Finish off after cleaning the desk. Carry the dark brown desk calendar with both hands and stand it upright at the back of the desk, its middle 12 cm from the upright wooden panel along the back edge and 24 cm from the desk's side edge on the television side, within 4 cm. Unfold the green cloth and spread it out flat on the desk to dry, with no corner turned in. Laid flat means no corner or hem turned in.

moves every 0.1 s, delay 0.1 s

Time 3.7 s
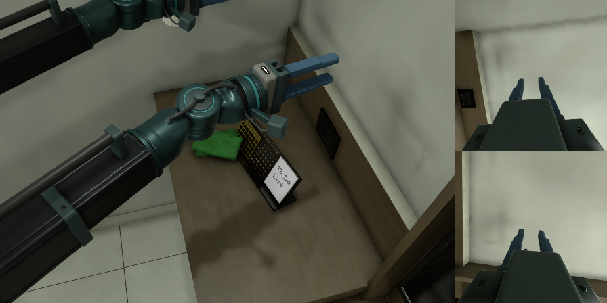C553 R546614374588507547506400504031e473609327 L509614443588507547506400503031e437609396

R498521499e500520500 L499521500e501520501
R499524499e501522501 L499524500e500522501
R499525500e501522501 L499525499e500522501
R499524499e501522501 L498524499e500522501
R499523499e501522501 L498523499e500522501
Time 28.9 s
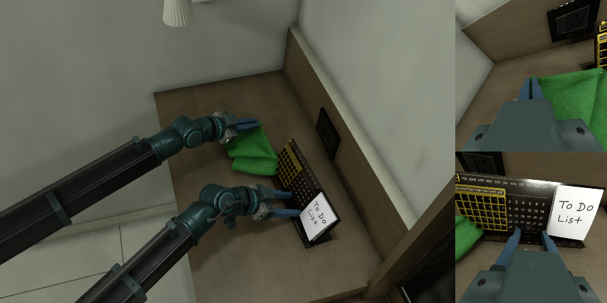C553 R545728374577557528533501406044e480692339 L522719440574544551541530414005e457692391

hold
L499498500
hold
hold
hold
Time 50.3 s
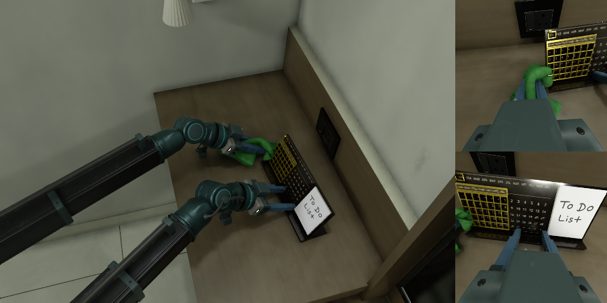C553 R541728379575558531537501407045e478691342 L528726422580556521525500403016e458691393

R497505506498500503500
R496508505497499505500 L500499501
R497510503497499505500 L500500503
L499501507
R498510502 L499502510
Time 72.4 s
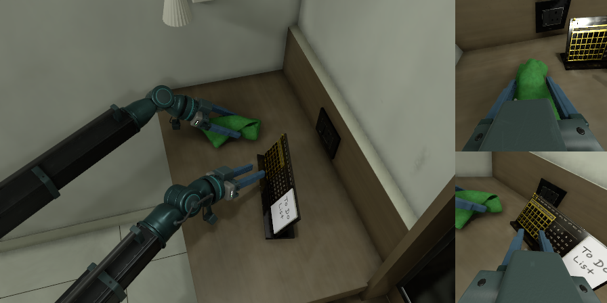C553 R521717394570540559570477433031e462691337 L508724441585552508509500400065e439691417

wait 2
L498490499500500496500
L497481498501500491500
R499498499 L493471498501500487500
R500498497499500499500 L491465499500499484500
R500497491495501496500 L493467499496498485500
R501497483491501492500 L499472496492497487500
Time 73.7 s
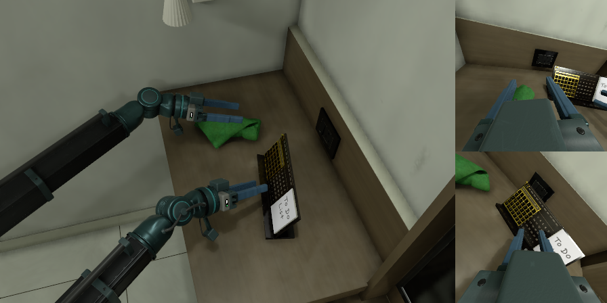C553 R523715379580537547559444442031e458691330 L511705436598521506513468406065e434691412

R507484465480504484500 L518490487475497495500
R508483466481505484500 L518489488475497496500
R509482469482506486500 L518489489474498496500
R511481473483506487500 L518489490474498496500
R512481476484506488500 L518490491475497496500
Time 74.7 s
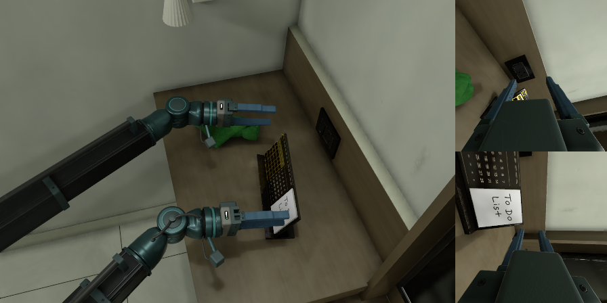C553 R535699348599511511512401490031e457691323 L532697425600508503508403477065e452691406

R508489492494505495500 L510494495486499498500
R503493496497503497500 L505495497493499499500
L500496499498500499500
L498497500
hold
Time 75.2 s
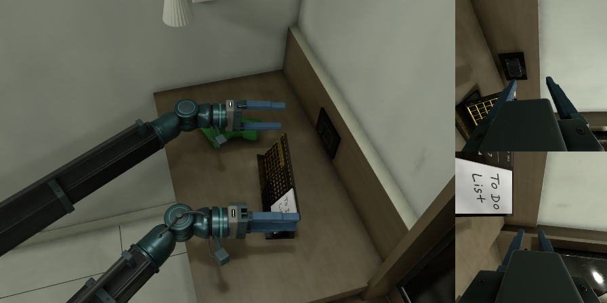C553 R539695344600505503505400500031e461691324 L537695424600505503505400501065e456691404

R499498499
hold
L499498500500500500466
hold
hold
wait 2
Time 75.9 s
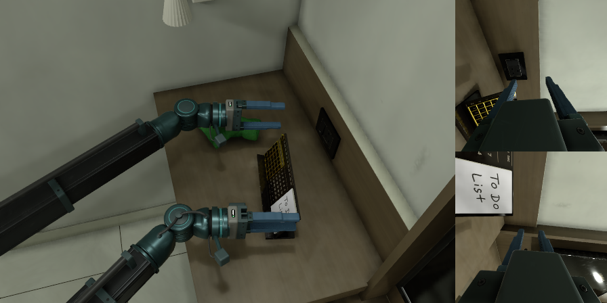C553 R539695344600505503505400500031e460691324 L537695424600505503505400501055e456691404

hold
hold
hold
R500502500500500502500 L500502499500500502500
R501509500500500505500 L501509499500500505500
R502518501499500509500 L502517500500500509500
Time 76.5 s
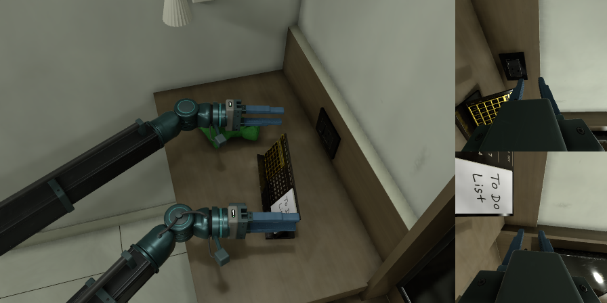C553 R539695344600506503506400500031e461691324 L537696424600506503506400501031e456691404

R503526502499500513500 L503525501500500513500
R504530502500500515500 L504529500500500515500
R505528502500500514500 L504528498500500514500
R504523503500500512500 L504523496500500512500
R503519506500500510500 L504519495500500510500
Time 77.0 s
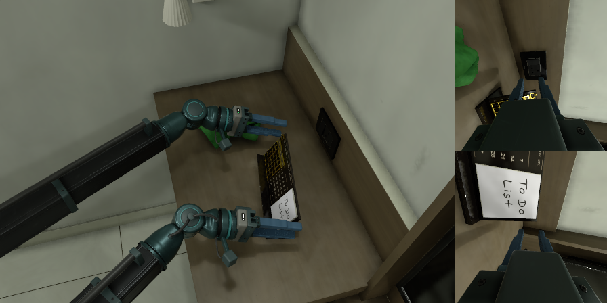C553 R542709346596528503528404501031e465691326 L539709424596528503528404501031e461691405

R501513508500500507500 L502513492500500507500
R500506510500500504500 L500506490500500504500
R499501510 L499501490
R499499508 L499499492
R499496507500499499500 L500495492500500499500
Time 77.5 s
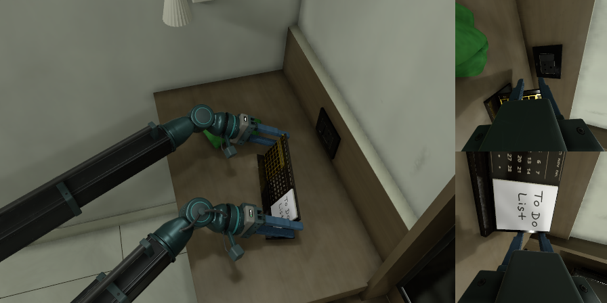C553 R543716350592538502538408501031e468691330 L540716420592539504538408501031e464691401

R498491507501499496500 L500491491500501496500
R497486506501499494500 L500486491499501494500
R497484506501499494500 L500484491499501494500
R498487506501498495500 L500487491499502495500
hold
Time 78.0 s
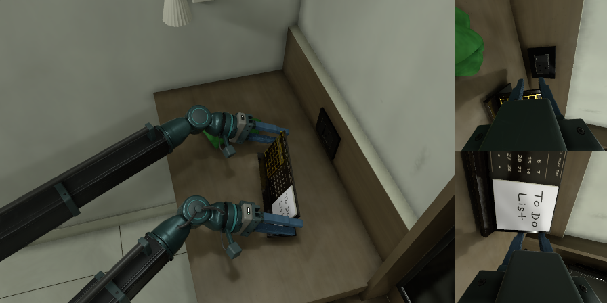C553 R543712350595532501532405501031e467691331 L540712421595532505532405501031e462691401

hold
hold
R505496505500497499500 L503496489500499499500
R512496504500495499500 L505496487500497499500
R522497502501492500500 L509496484499495499500
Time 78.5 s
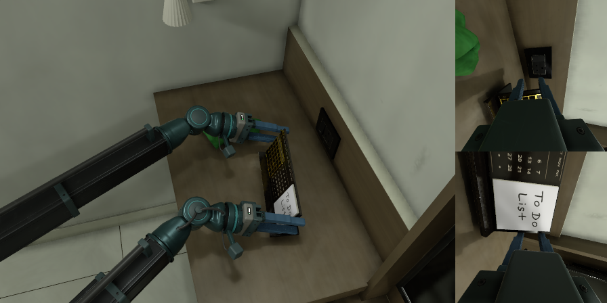C553 R544711350595530503530405502031e467691330 L541711420595530507530405501031e462691400

R529497501501489500500 L511497482499493500500
R532498500500489500500 L513498481499492500500
R531499501500490501500 L514499482499492501500
R527501502500491502500 L514502483499494502500
R521503503500492503500 L512504484499496503500
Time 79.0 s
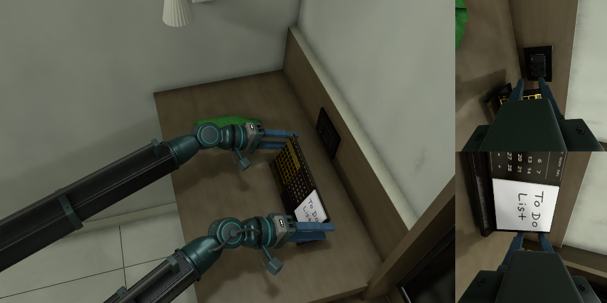C553 R561712347593532518531405507031e482691321 L546711416593531521531405506031e467691388

R516505504500494504500 L510506486498497504500
R511506505500495504500 L508507488498498504500
R506505506500496503500 L506506490498499504500
R501502506500497502500 L505503491
L503501491499501501500
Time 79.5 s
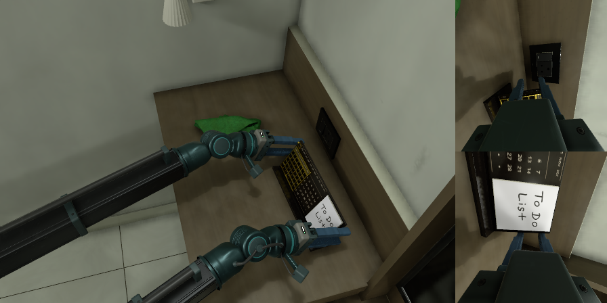C553 R569716346589538524537408511031e493691317 L550715414589538526536407510031e473691383

R498499506 L503500491
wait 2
R499499502 L502499494
R499499498 L500499497
R497498492 L494499501
R492496486 L486498504
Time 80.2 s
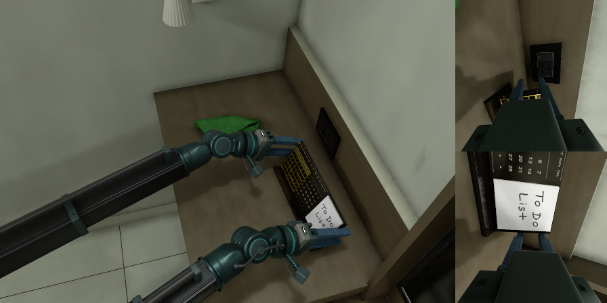C553 R569716346589539525537408511031e493691316 L550716414589538526537408511030e474691384

R481495484500500499500 L480495501500500499500
R471494485501501498500 L478493494500500498500
R467493488503501499500 L481491488501500497500
R468494490506502500500 L487490485501500496500
R473495493513504502500 L494492482
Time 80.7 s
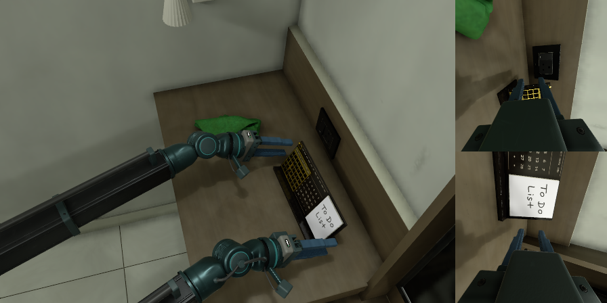C553 R558715339590536525535407508031e482691309 L541714412590536526535407510031e465691381

R479496496519505504500 L498496483
R482497497523506506500 L501498482
R482497497524507507500 L502498482
R483497496524507507500 L501498482
R483496496524507507500 L501499483
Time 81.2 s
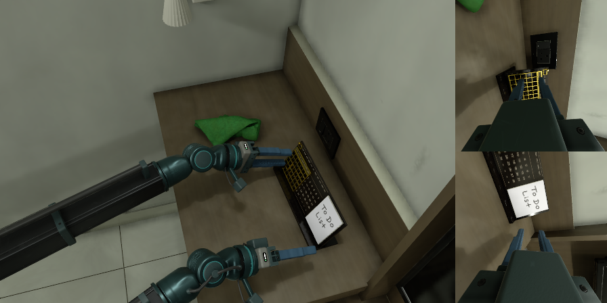C553 R546714336589535528542414472031e471691303 L541713403590534526533406510031e463691373

R483496496524507507500 L502499482
R483497496524507507500 L503499482500500500500
R483497497524507508500 L504500482500500501500
R483497497524507508500 L506500482
R483497496524506508500 L507500481500500501500
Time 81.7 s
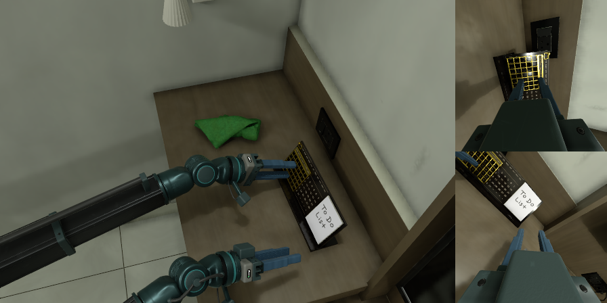C553 R538713334589533532546443432031e463691299 L542714393590535526534406510031e465691364

R483496496524506508500 L507501481500500501500
R483497496524507508500 L508501481500500501500
R483497496523506508500 L508501482500500501500
R486497496519505507500 L506500486
R490497497513504505500 L504499490
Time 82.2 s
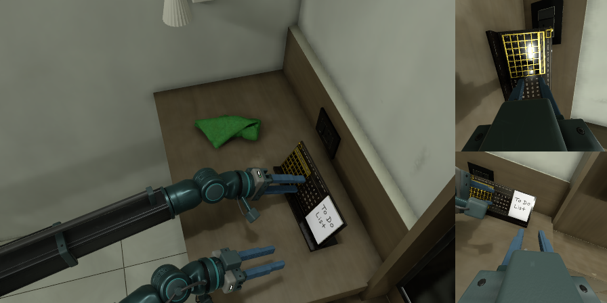C553 R529712332588532536541487410031e455691294 L547715383589537526536407510031e469691355

R495498499507502502500 L501499495500500500500
hold
hold
hold
hold
L500499502500500500500
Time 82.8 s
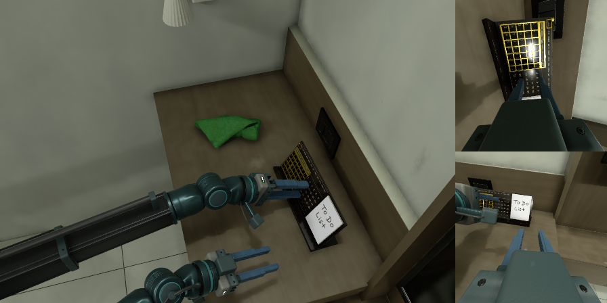C553 R526712331588532536538500408031e453691293 L549715380589538526536407510031e471691353

L501500504
L503501506499500501500
L504501508499500502500
L504501507
L503500505500500502500
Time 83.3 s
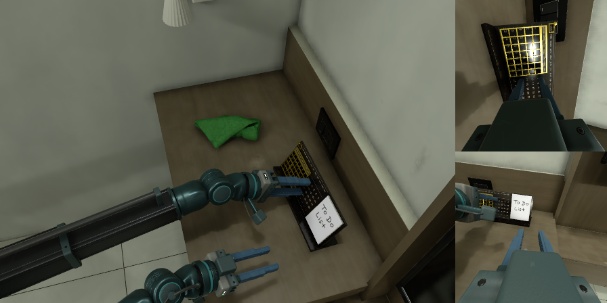C553 R526712331588531537538500408031e453692293 L550717384588539525538408511031e473692356

L503499503
L502499502
hold
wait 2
L499498501
L499498502
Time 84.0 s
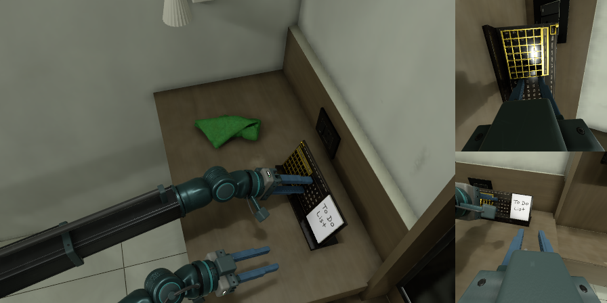C553 R526712331588531537538500408031e453692293 L552717385588540525539409511030e475692357

L498498504
L498498505
L498498505
L498498503
hold
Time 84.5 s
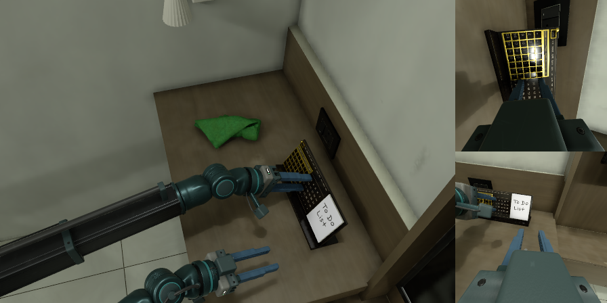C553 R526712331588531537538500408031e453692293 L551718387588541525539409511031e474692359

hold
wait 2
R499498500500500500505 L494495498500500499503
R498498500500500501500 L488491497501500497500
R497499502503500503500 L480489497502501496500
R495501506507500505500 L475489499503501496500
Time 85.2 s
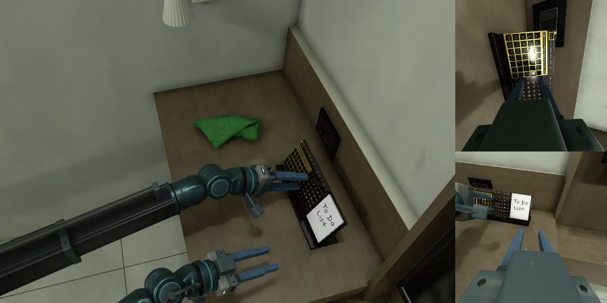C553 R526712332587532537538501408031e453692293 L548716387589538525537408510031e471692359

R491504513513500509500 L473492505505501498500
R488506518519500513500 L472496511507502500500
R487506521522500515500 L472497514507503502500
R485505522523500517500 L471498514508503502500
R485504522522500517500 L471498514508503502500
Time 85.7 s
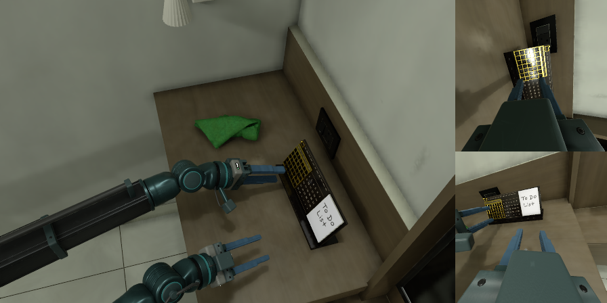C553 R521715340580537547534537414036e453691295 L533714391590535526537407498034e457691361

R486503522522501518500 L470498515508503502500
R486502523521501518500 L470498515509503502500
R486501523521501519500 L470497514509503502500
R487501523520501519500 L470497514509504502500
R488500524519501520500 L469497515510504502500
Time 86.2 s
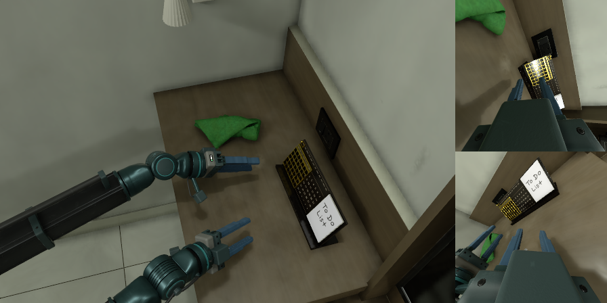C553 R514717353567541562511577437036e453691298 L517713399590535526540410481034e442691367

R488500525519502521500 L468497516510503502500
R489500525518502522500 L468497516511503502500
R489500526517501522500 L467497517511503502500
R490500527516500523500 L465497518512503502500
R490501529514499524500 L463496520513504503500
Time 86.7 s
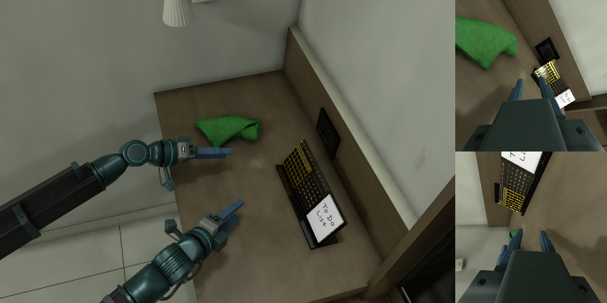C553 R508718367552542574473591467036e457691303 L499713408590533527542418461034e426691373

R491502531512498524500 L463496521514504503500
R491502533511497526500 L461496523515504503500
R492502534509497526500 L460497523516503504500
R492503535507495526500 L458497525517503505500
R491503536505493526500 L456496526518504505500
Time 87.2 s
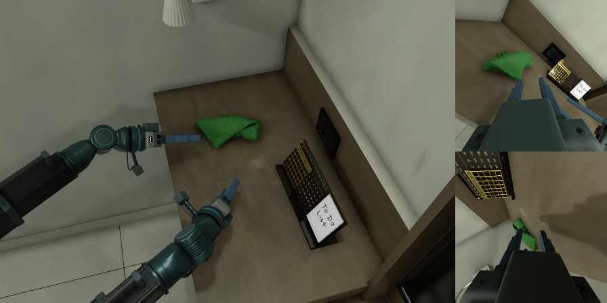C553 R503720386527545585433573483036e467691314 L478712420590532530544436437034e408691381

R492503535502491526500 L455496527519504505500
R493503534500489526500 L453497528520503506500
R494502531498488525500 L452497529520503507500
R495501528496487525500 L450497529520503507500
R496500524494486524500 L450497528520503507500
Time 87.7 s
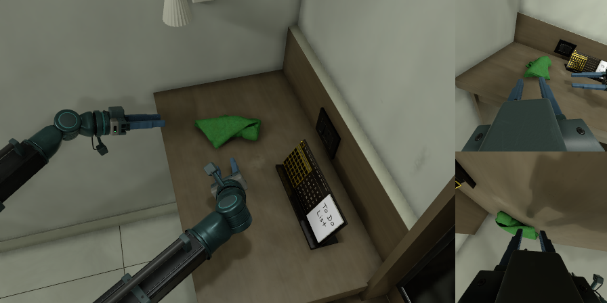C553 R500722404487549586411533468036e487691332 L452711436588530535544469416034e386691391

R498498519493486522500 L451497526520503508500
R500496513494488517500 L460497521516503506500
R500496507496491512500 L471498514511502505500
R500496502498495506500 L485498506506500502500
hold
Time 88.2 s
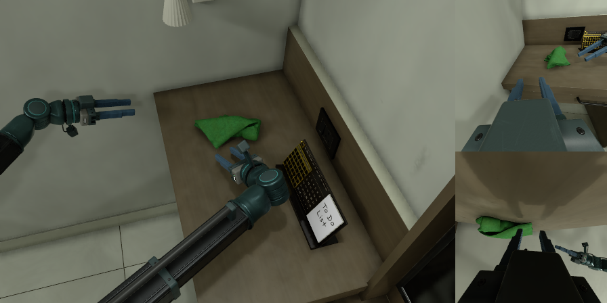C553 R499722412454548575415500448036e509691349 L431711447587530540542499409034e368691399

hold
L500498500500500500500
hold
R499494500e500495501 L499494499e500495501
R499486500e500487501 L499486499e500487500
R499478499e500481500 L499478499e500481500
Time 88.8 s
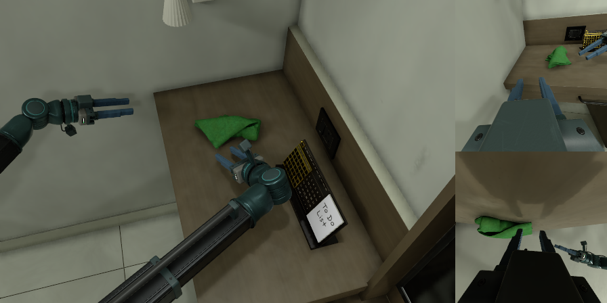C553 R499721412453547575415500447036e510691350 L431710447587530540542500409034e367691398

R500472499e501478499 L500472499e500478500
R500470499e502478499 L500470499e500478500
R499471500e501478500 L499471500e500478500
R499473500e501478500 L499473500e500478501
R499474499e501479501 L499475499e500479501
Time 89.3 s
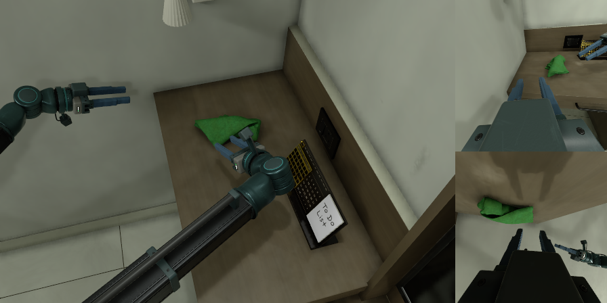C553 R499708412453546575415500447036e510679349 L431697447587528540542500409034e367679398

R500477499e500478501 L500477499e501478501
R500483499e500482502 L500483499e502482501
hold
hold
R499500501499500500500
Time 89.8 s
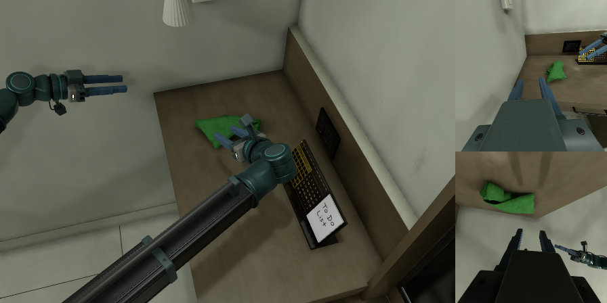C553 R499699412453548575415500447036e510669350 L431688447587530540542500409034e367669398

R496506504497499498500
R493513509493498495500
R490523516488497492500
R488530521485496489500
R488531521483496488500
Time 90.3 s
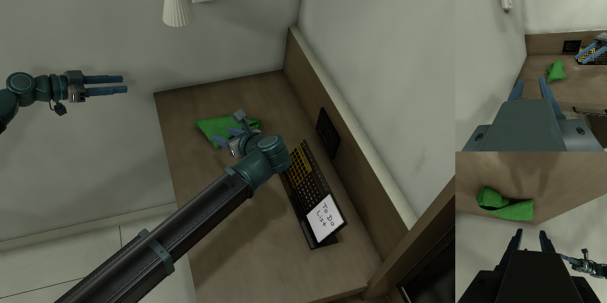C553 R497706417455558568417500445036e507670357 L431688447587530540542500409034e367670398

R490529517483497488500
R492526512483498488500
R494522507484499489500
R496517504486500490500
R497514503488500490500
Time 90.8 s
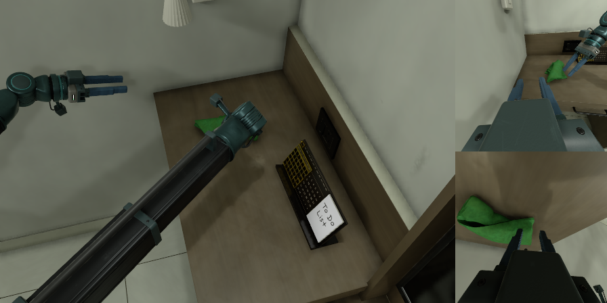C553 R492723425467584543420499440036e497670379 L431688447587530540542500409034e367670398

R498511502489500491500
R498508502489500492500
R499505501491500493500
R499503501494500495500
R499501500496500497500
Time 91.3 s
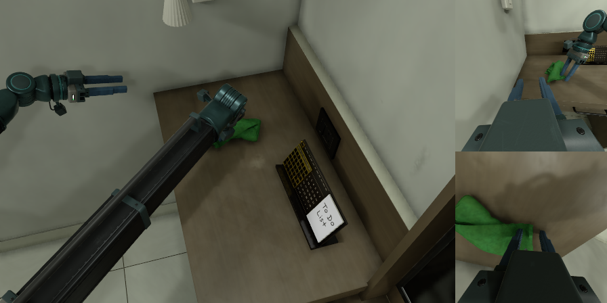C553 R491729427482595525420500440036e488669391 L431688447587529540542500409034e367669398

hold
R499500500499500501500
hold
hold
R499500500499500502496
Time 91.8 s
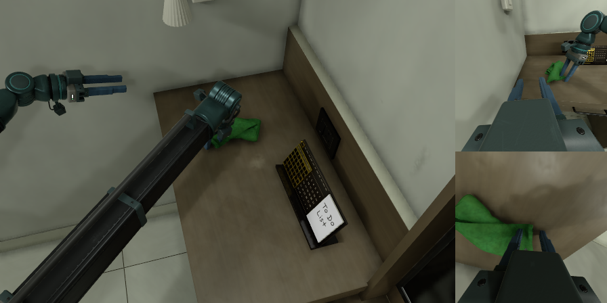C553 R491730427485596523419502441036e487669392 L431688447587529540542500409034e367669399

hold
hold
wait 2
R498500500498499502496
hold
R497500499498500502496
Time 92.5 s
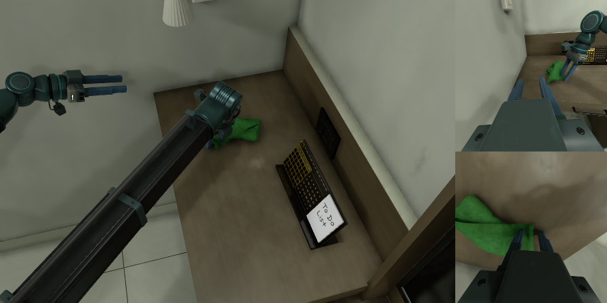C553 R491730427486596523420502441031e487670393 L431688447587529540542500409034e367670399

hold
R497500498498500502496
hold
R496499498498500503496
hold
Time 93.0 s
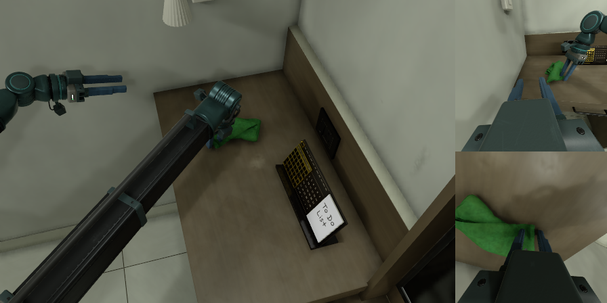C553 R492730427486596524419503441027e487670393 L431688447587529540542500409034e367670398

R496500498498499503496
hold
R496500498498500502496
hold
R496500498498500503496
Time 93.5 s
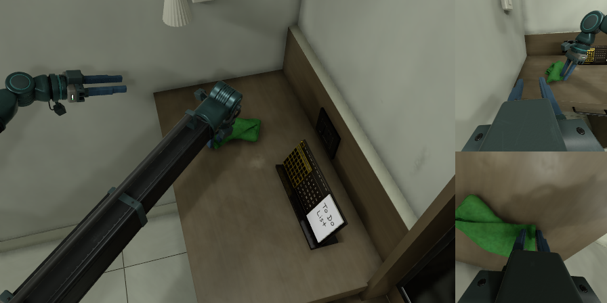C553 R492730427486596524419503441022e487670392 L431688447587529540542500409034e367670398

hold
R496500498498499503496
hold
R496500498498500502496
hold
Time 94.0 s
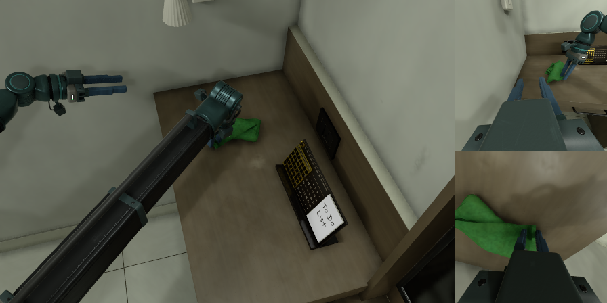C553 R492730427486596524420503441019e487670393 L431688447587529540542500409034e367670398

R496500498498500502496
hold
R496500498498499503496
hold
R496500498498500502496
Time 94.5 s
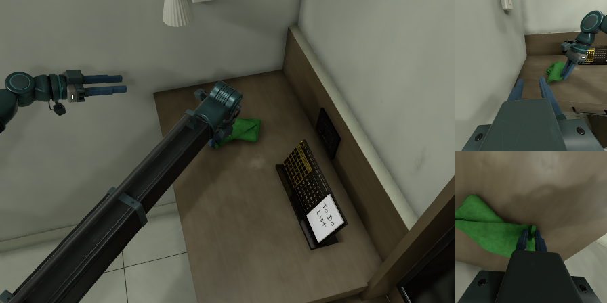C553 R492730427486596524420503441014e487670393 L431688447587529540542500409034e367670398

R496500498498500502500
R495500498498500502497
hold
R496500498498499503497
R496500498498499503497
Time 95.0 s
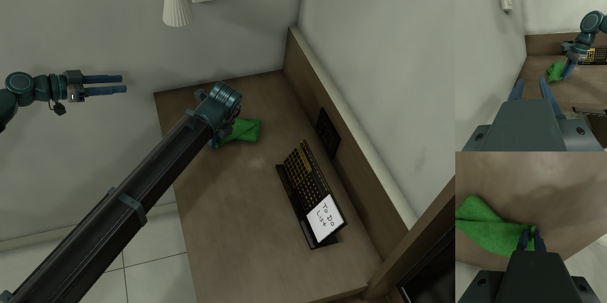C553 R492730427486596524419503441012e487670393 L431688447587529540542500409034e367670398

R496500498498500502497
hold
hold
R495497498502498505500
R495493498506497508497
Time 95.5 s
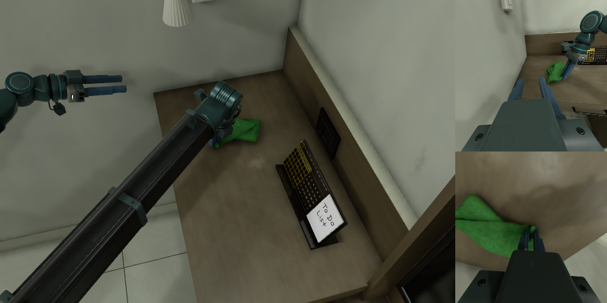C553 R492730427486596523419503441009e487670393 L431688447587529540542500409034e367670398

R497487499512497510500 L500499500
R499479501518496510500
R501473502521494508500
R503471505522493505500
R504470508523492502500
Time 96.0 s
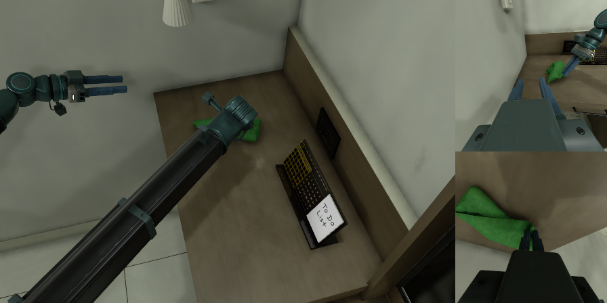C553 R491723428470584545424507436005e495670380 L431688447587529540542500409034e367670398

R505468509524492499500
R505466510524492497500
R504464510524493496500
R503463512524494494500
R504463512524496493500
